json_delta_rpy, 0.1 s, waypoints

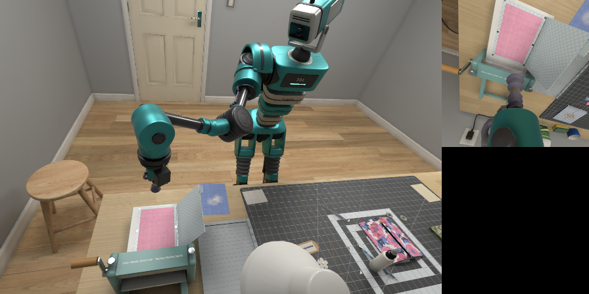R 468 -535 256, 0 -5 -100, -54 84 -4, 40. Camera 831 -489 695, -74 22 -63, 18 98 12

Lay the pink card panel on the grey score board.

{"arm": {"position": {"x": -13.1, "y": -6.4, "z": -61.8}, "rotation": {"roll": 2.6, "pitch": 0.3, "yaw": 5.5}}}
